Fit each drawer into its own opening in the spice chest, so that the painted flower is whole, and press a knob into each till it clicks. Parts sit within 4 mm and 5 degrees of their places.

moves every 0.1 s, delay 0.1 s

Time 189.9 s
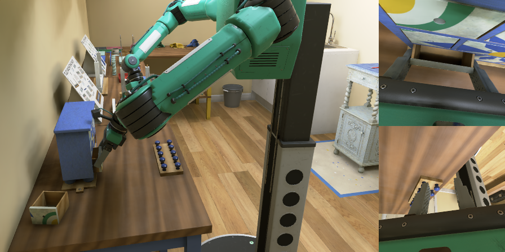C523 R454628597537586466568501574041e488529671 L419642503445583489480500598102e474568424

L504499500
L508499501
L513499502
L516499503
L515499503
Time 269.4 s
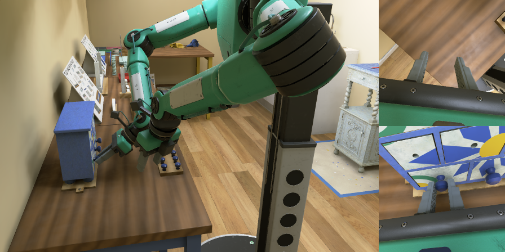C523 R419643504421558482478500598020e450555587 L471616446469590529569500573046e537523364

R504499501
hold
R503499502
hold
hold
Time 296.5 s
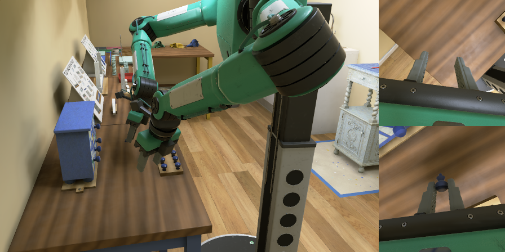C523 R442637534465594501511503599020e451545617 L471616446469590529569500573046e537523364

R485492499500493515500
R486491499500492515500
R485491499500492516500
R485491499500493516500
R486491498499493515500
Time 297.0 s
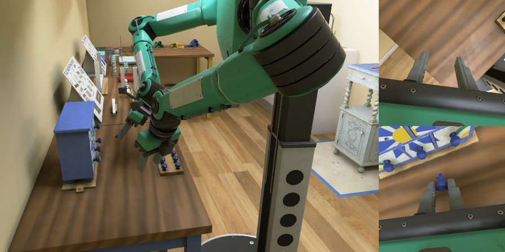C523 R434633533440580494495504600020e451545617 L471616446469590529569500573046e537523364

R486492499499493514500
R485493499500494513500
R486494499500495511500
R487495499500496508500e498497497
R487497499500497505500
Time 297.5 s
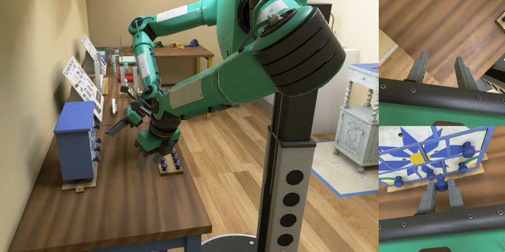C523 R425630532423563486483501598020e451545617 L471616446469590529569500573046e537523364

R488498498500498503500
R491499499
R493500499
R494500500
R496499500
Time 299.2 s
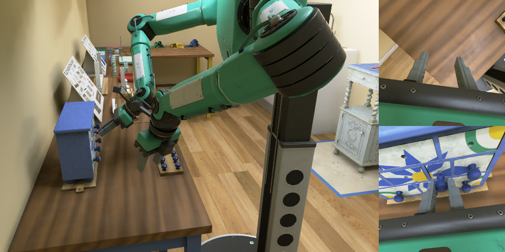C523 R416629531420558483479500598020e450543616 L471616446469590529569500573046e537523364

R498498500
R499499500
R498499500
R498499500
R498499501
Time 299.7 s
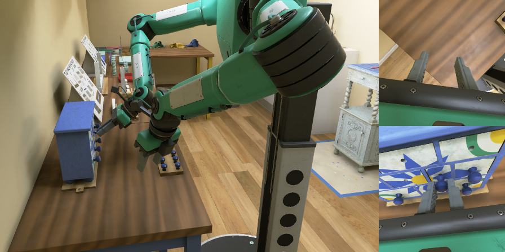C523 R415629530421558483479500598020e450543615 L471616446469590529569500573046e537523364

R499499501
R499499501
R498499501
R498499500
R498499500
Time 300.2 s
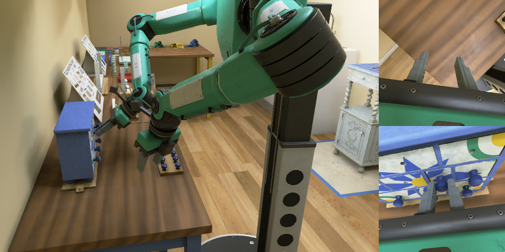C523 R414629530421558483479500598020e449543615 L471616446469590529569500573046e537523364

hold
R497499501
R496499501
R495499501
hold
hold
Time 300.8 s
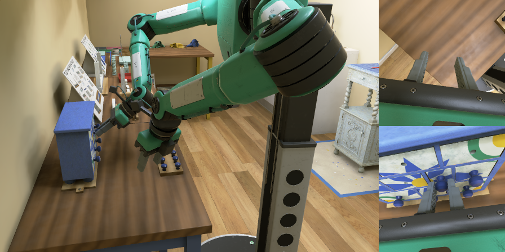C523 R414629530421559483479500598020e449543615 L472615446469590529569500573046e537523364

hold
R496499501
R497499501
R498499501
R500499501
R501500501
R502500502
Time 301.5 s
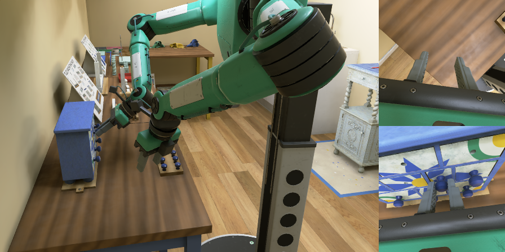C523 R414629530421559483479500598020e449543615 L471616446469590529569500573046e537523364

R503499502
R503499502
hold
hold
hold
hold
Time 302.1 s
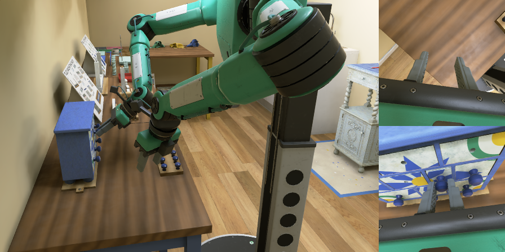C523 R414629530421558483479500598020e450543615 L471616446469590529569500573046e537523364

R502499502
hold
hold
R501499502
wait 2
R500499502
hold
R499499502
R498499502
R497499502
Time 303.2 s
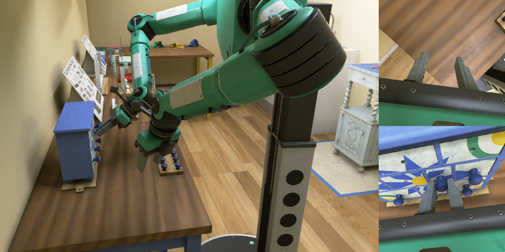C523 R414629530421558483479500598020e450543615 L472616446469590529569500573046e537523364

hold
R498499502
hold
hold
hold
R501499501500500500500
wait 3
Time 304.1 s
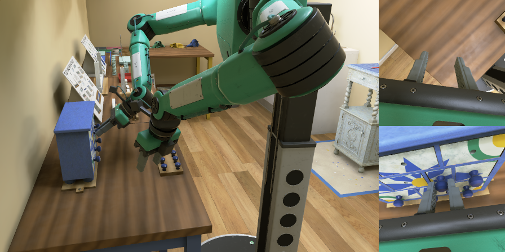C523 R414629530421559483478500598020e450543615 L471616446469590529569500573046e537523364

hold
hold
hold
hold
R501499501500500500516
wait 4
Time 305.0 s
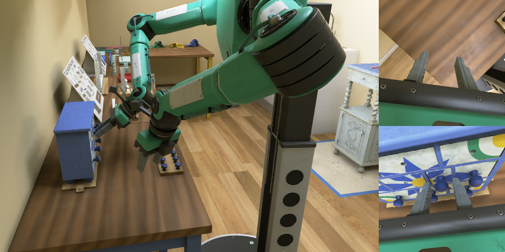C523 R414629530421559483479500598036e449543615 L471616446469590529569500573046e537523364

hold
R502499502
R503499502
R507498503500501501500
R510498504500501500500
R514499504499501498500
R516500504499502496500
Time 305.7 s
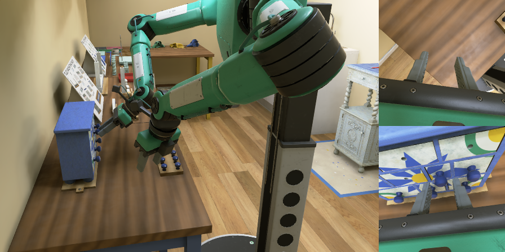C523 R417628531421559483479500598036e450543616 L471616446469590529569500573046e537523364

R518501504500504493500
R520502504500505491500
R521505504500505489500
R521507504500506487500
R521508504500507486500
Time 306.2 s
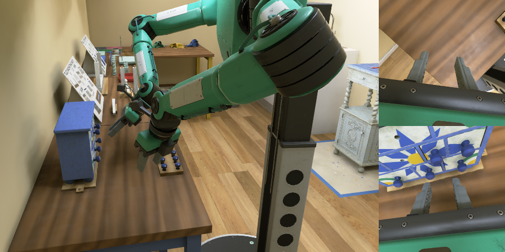C523 R427630533430571489488503599036e450544617 L471616446469590529569500573046e537523364

R521508504500508486500
R521507504500508485500
R521507504500508485500e499499499
R521507505500507485500
R521506505500507485500
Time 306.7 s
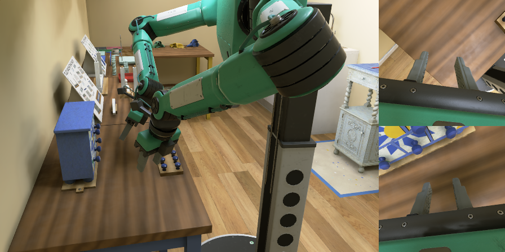C523 R438635534451587498504505600036e451545617 L471616446469590529569500573046e537523364

R521506505500508485500
R521507504499508485500
R521507504499508485500
R521506504499507485500
R521504504498507486500
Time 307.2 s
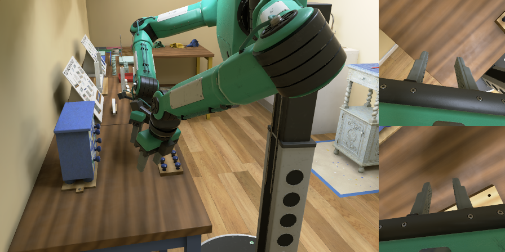C523 R449639536478597502519503598036e452547619 L471616446469590529569500573046e537523364

R521503504496508486500
R522503504495508486500
R522503503495508486500
R521501502494508486500
R520500502493508487500
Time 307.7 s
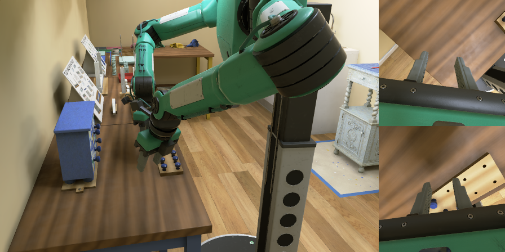C523 R460640537504600495534503594036e455550625 L471616446469590529569500573046e538523364

R520500503493508487500
R521500504494507487500
R521500503494507486500e510505514
R520500502493508486500e511505514
R519501502494508487500
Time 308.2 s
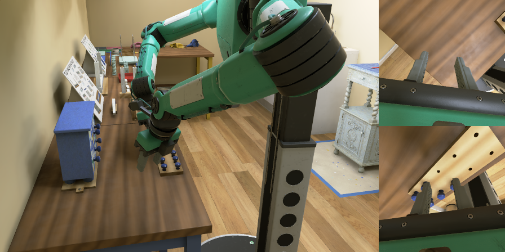C523 R471641538527594481548504587036e461553634 L471615446469590529569500573046e537523364

R519502502494507488500
R518503501494507489500
R516505501495506491500
R514507499497504493500
R512507498498503494500
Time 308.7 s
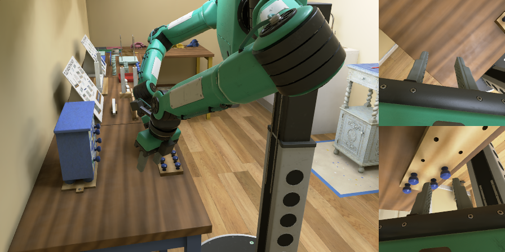C523 R479642538541586468559502581036e468558641 L471616446469590529569500573046e537523364

R509507498498502496500
R506507499
R504506499
R503505499
hold
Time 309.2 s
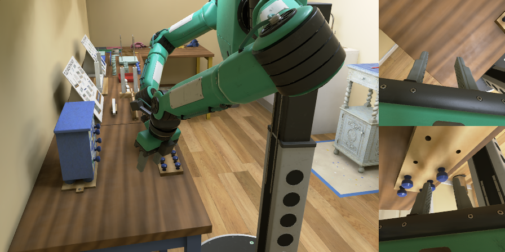C523 R483647537545582464562501579036e470562640 L471616446469590529569500573046e537523364

hold
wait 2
R502501501
R503503500
R505506499
R505507498500500499500
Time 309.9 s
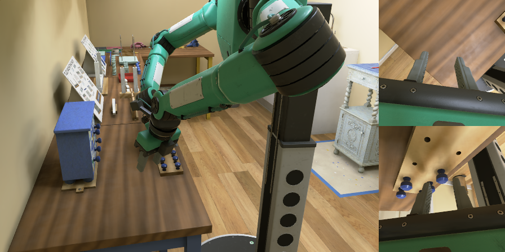C523 R484648536545582464562501579036e470563640 L471616446469590529569500573046e537523364

R505508498
R505508498
R504506500
R502504501
hold
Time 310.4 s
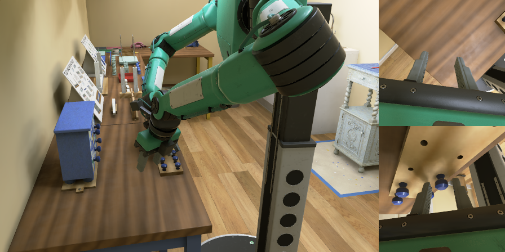C523 R486652535546582465562500579036e471566638 L471616446469590529569500573046e537523364

hold
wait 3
R500499500
hold
hold
hold
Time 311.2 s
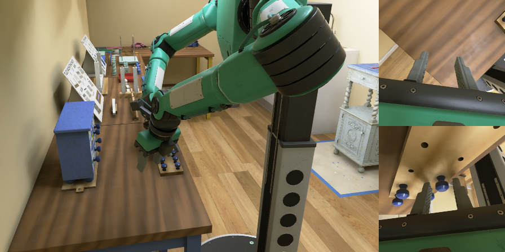C523 R486653535545582465562500579036e471567638 L471616446469590529569500573046e537523364

R501500500500500500494
hold
hold
hold
R502499501500500500480
hold
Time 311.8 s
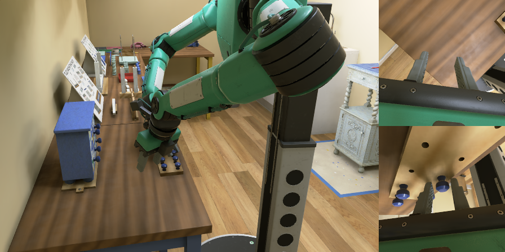C523 R486653535546582465562500579030e471567637 L471616446469590529569500573046e537523364

hold
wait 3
R500498501
R500497501
R500494501
R500491500500500501500e495493500
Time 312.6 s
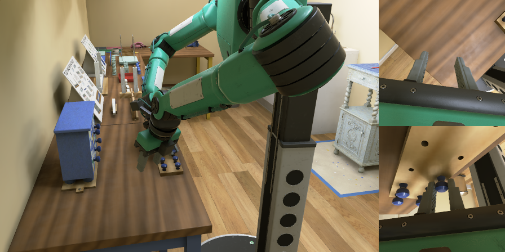C523 R486652535546582465562500579020e471566637 L471616446469590529569500573046e537523364

R499489500501499502500
R497488500502498503500
R493488499503497505500
R491489498503495507500
R488490497504494510500
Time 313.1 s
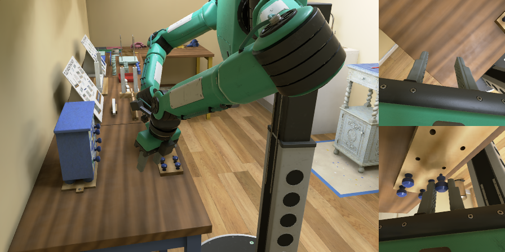C523 R483646534541586469559501581020e467562637 L471616446469590529569500573046e537523364

R485493498505493512500
R483495497506492513500
R482496497507492514500
R482496496507492514500
R481496496506492514500
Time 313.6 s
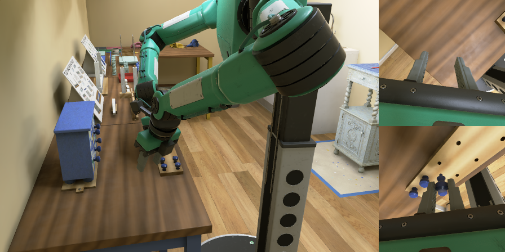C523 R474643533524596484546504589020e460557629 L471616446469590529569500573046e537523364

R481496497506492514500
R481496497506492514500
R481495495506492514500
R481495495506492514500
R481495495505492514500
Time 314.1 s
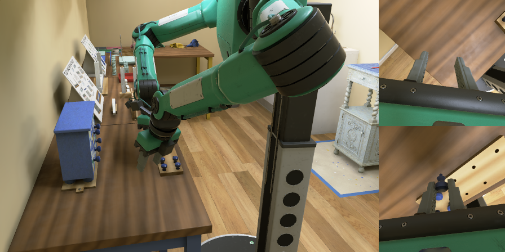C523 R463641530500600497531503595020e454552618 L471616446469590529569500573046e537523364

R480494496504492515500e491489482
R481494496503492515500
R481493495502492515500
R482493495501492515500
R482492494500491516500
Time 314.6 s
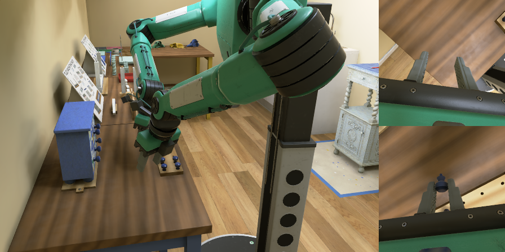C523 R452638527473596501515503599020e449547609 L471616446469590529569500573046e537523364

R482492495500491516500
R482492494500492515500
R481492494500492515500
R481491493499492516500
R481491493499492516500
